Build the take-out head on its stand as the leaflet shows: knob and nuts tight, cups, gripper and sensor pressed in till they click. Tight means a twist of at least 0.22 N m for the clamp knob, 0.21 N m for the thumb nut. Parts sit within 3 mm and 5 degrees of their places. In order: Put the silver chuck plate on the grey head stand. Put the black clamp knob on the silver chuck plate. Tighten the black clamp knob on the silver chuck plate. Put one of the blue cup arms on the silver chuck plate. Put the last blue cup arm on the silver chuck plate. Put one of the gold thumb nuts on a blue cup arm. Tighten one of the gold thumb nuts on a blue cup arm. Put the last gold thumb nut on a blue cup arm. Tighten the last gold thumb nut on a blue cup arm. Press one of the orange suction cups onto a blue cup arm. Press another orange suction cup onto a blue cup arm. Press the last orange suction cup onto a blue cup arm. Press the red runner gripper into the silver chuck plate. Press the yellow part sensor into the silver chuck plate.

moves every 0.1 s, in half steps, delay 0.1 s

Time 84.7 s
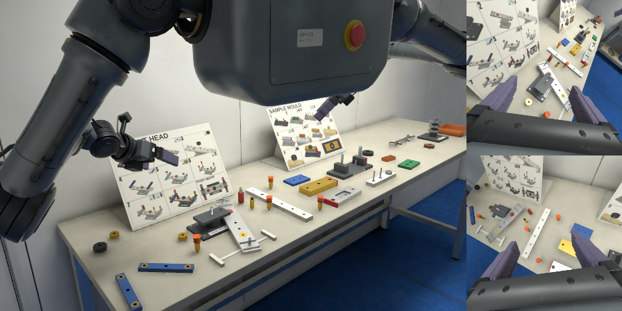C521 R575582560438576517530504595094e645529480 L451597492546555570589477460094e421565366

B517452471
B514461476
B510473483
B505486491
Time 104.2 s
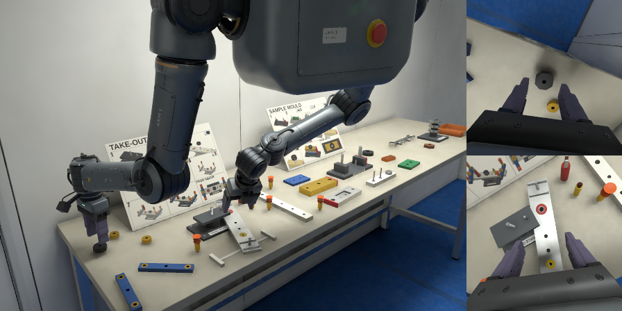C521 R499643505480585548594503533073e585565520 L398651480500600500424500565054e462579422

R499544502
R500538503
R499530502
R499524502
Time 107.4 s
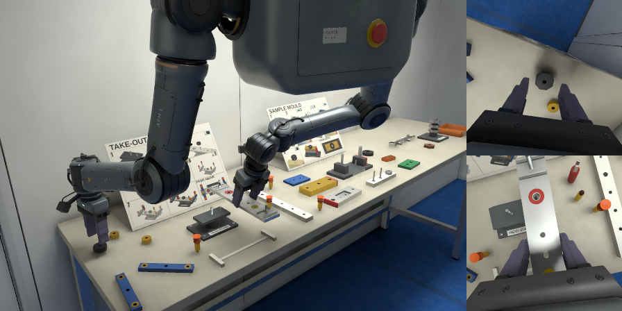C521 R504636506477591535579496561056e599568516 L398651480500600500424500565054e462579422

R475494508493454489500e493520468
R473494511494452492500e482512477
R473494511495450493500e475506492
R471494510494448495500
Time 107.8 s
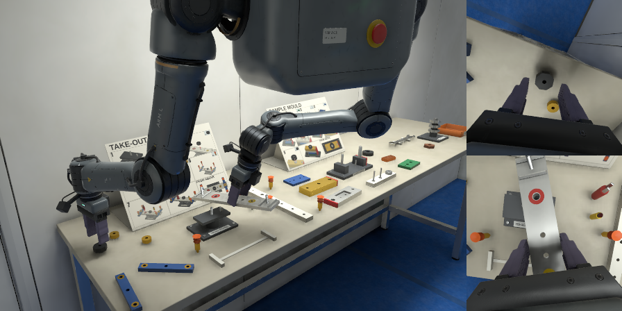C521 R499635507474594520550496586056e598572508 L398651480500600500424500565054e462579422

R470494511494444498500
R468492513494440501500
R468492513493438505500
R467492512494436508500e469474537
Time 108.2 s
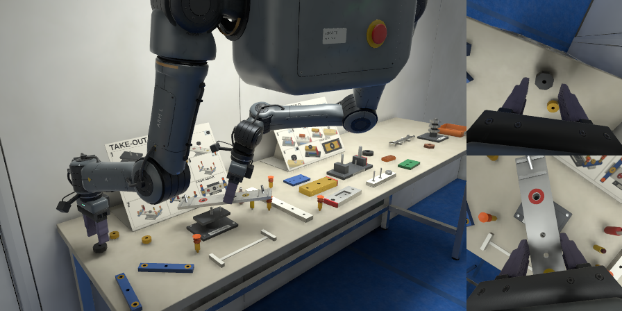C521 R492634510470595502506500600056e590570514 L398651480500600500424500565054e462579422

R467494512494434510500e469474531
R464498512496434515500e466474531
R468504513497442516500e468476526
R474510509497452516500e470482517
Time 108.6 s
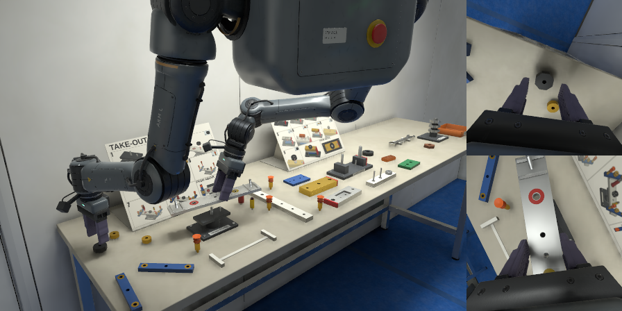C521 R485634512466592481456502590056e583564521 L398651480500600500424500565054e462579422

R482518506497468513500
R491524505499482507500
R497514503
R499502502
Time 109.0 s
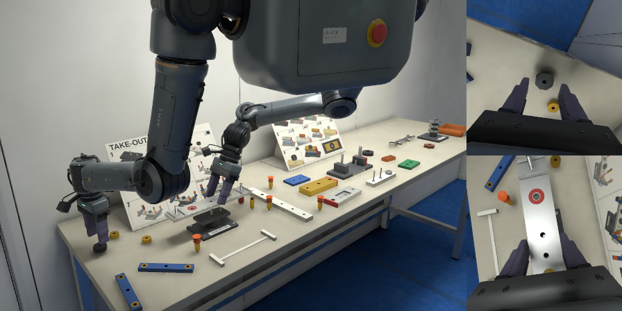C521 R481639513465589472437500578056e578561524 L398651480500600500424500565054e462579422

R500498500499500502500
hold
hold
R500498503
R502500504497498500500
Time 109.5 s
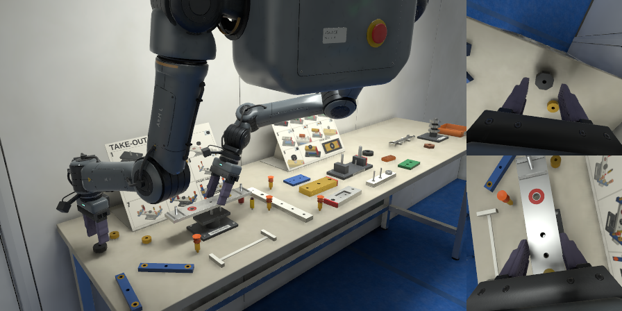C521 R481639513465589472437499578056e578561524 L398651480500600500424500565054e462579422

R503504505
R502506504
R502508501
R500508500
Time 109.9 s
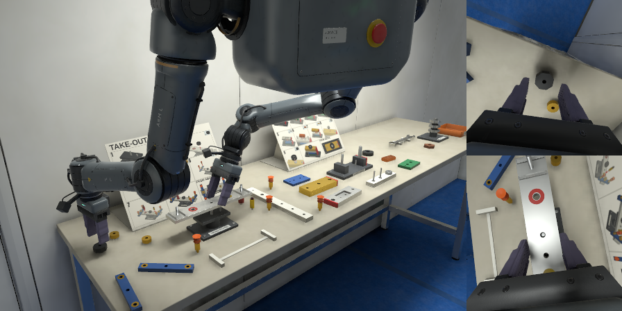C521 R482640514465589471437500577056e577561524 L398651480500600500424500565054e462579422

R500508500
R500508500
R500508500
R500508500
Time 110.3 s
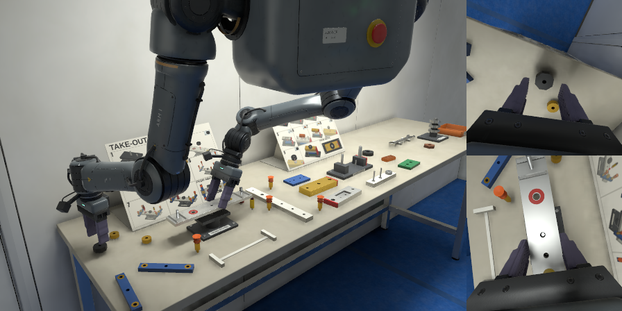C521 R482643514465589471437500577056e577561523 L398651480500600500424500565054e462579422

R499508502
R499506502e495494506
R499506502e494490510
R502508501e495492512
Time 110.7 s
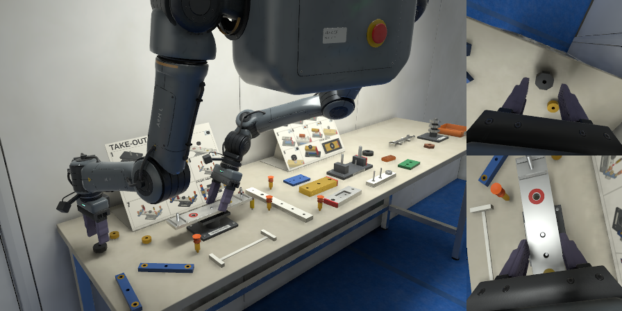C521 R482645514465589471437500577056e576561523 L398651480500600500424500565054e462579422

R502508501e496496507
R502506501e496496505
R502504501e495494506
R500502503e496496505
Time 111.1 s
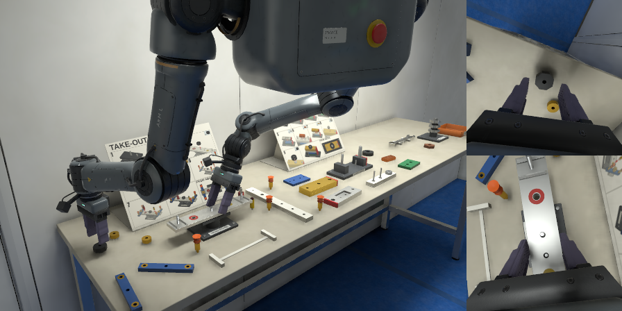C521 R482648514465589471436501577056e575560525 L398651480500600500424500565054e462579422

R500502503e497498503
R502504501e499502502
hold
R502506501
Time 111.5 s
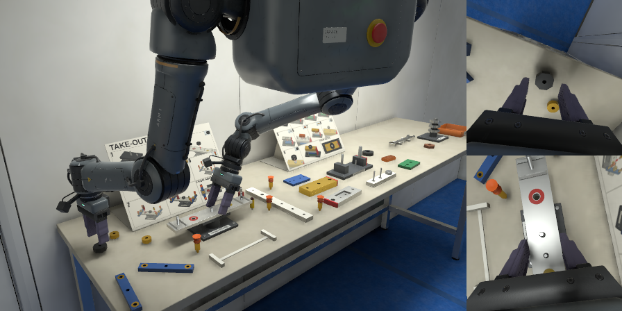C521 R482648514465589471437500577056e575559525 L398651480500600500424500565054e462579422

R502508501
R500498500
hold
hold
hold
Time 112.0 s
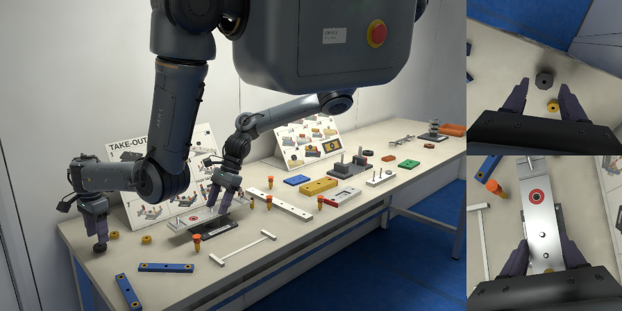C521 R482648514465589471437500577056e575559525 L398651480500600500424500565054e462579422

hold
hold
R500500500500500500510
hold
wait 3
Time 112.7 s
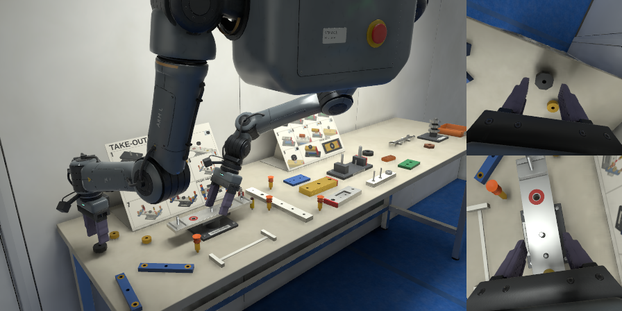C521 R482648514465589471437500577066e575559525 L398651480500600500424500565054e462579422

R503488500 L500494500500494500500
R506468502500502497500 L500486500500484500500
R521446512501512496500 L500486500500466500500
R542430522502524494500 L499490502500450500500
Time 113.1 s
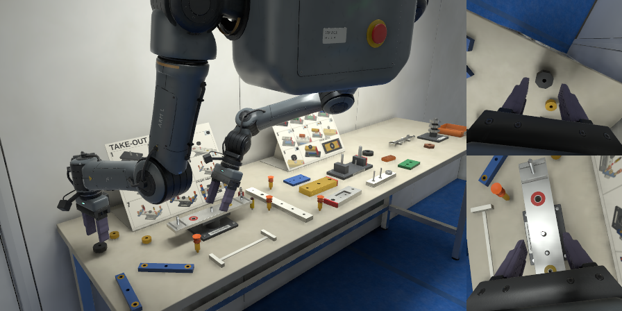C521 R483643514465589472438501579066e576558526 L398649480500600500418500558054e463579422

R569432529504538493500 L502496501500440500500
R586442535505552494500 L502498501500438500500
R596456538505562497500 L501502498498444499500
R600464539504566498500 L501508498498452499500
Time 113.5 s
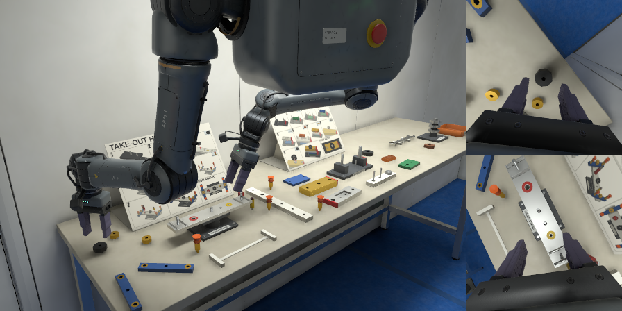C521 R499629521462592487467500594066e596556530 L398648480500600500401500516054e466580423

R602468540504568501500e621486476 L500510500500464500500
R602470543503568505500e621480468 L500512500500478500500
R602474541504566511500 L500510500499490502500
R599476541504564514500
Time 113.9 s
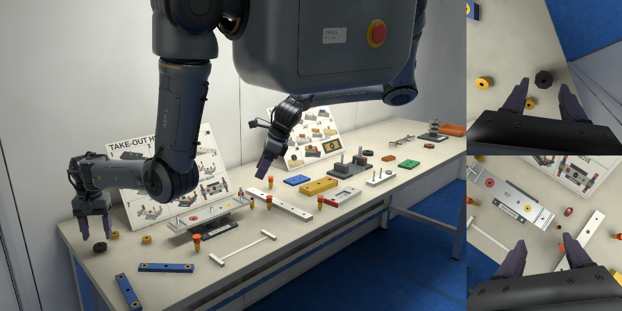C521 R521621530459591510518497598066e622553526 L398651480500600500400500492054e466580424

R590484536503558515500 L500502500500500500500
R575496532503548515500
R552508522503534513500
R531516513501520508500
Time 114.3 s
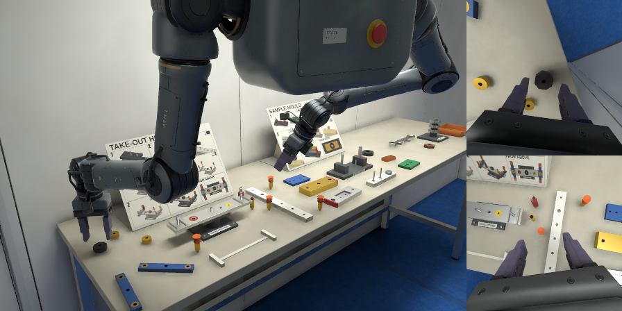C521 R540619538458586529556499583066e645543517 L398651480500600500400500492054e466580424

R513514506
R504506501502502501500
hold
hold
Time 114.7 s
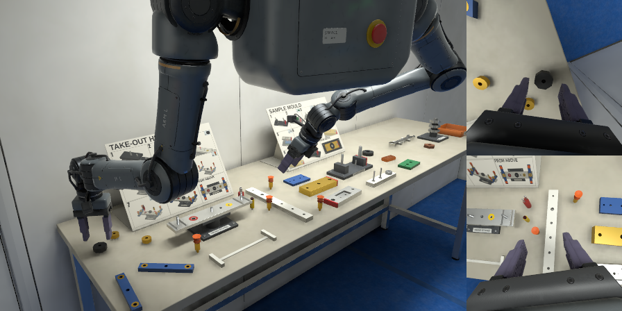C521 R542621539457584532561501579066e649541515 L397651480500600500400500492054e466580424

hold
hold
hold
L502500501
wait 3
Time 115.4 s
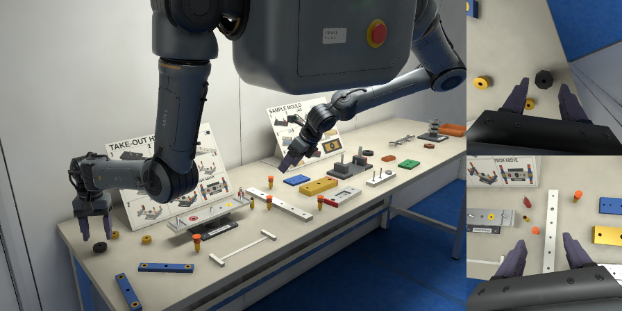C521 R542621539457584532561500579066e649541515 L398651480500600500400500492054e466580424

L500508500
L500518500
L500526500
L500528500
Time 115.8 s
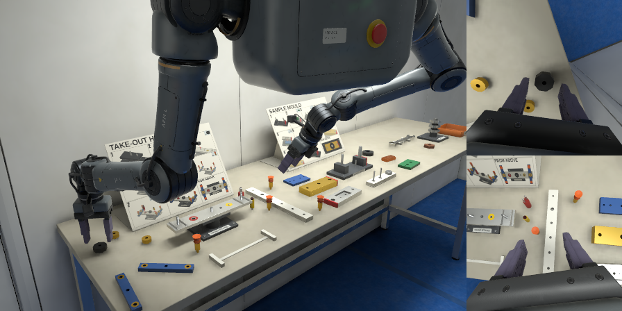C521 R542621539457584532561500579066e649541515 L398654480500600500400500492054e466580424

L500524500
L501520498
L501516498
L500510500502498501460
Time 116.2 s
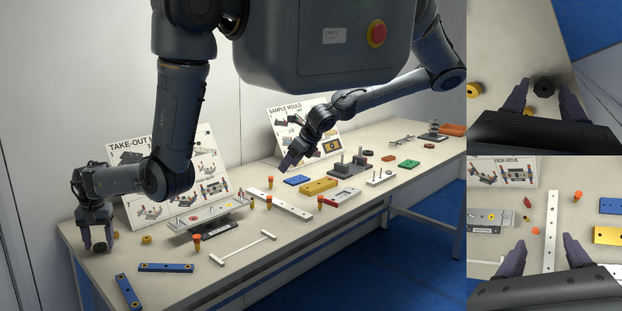C521 R542621539457584532561500579066e649541515 L398659480500600500400500492054e464579424

L500504500500498500460
L501502498500500500460
hold
hold
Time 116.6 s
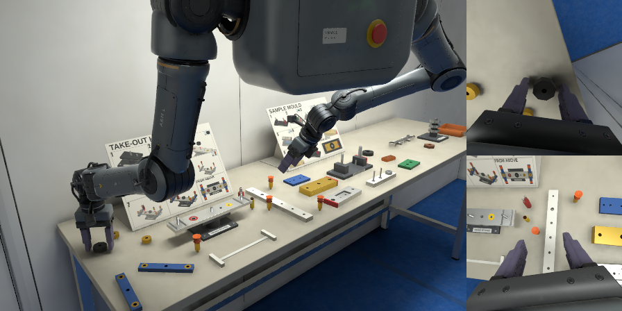C521 R542621539457584532561500579066e649541515 L398660480500600500400500491052e464579424

L500500500500500500460
L500500500500500500490
L500500500500500500490
L500498500500500500490
L502484501
L503468503500498500500
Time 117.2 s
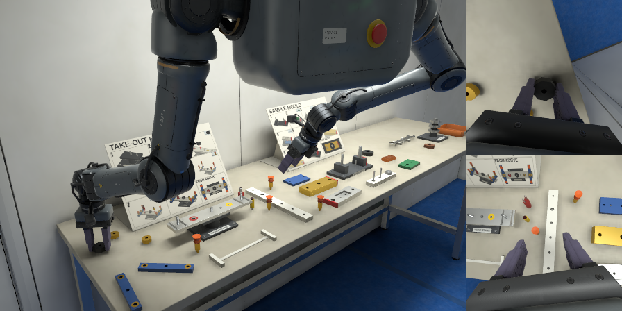C521 R542621539457584532561500579066e649541515 L398660480500600500400500491036e464579424

L519448508500486500500
L543436517498470499500
R502500501 L577442530498452499500
L599452538500434500500
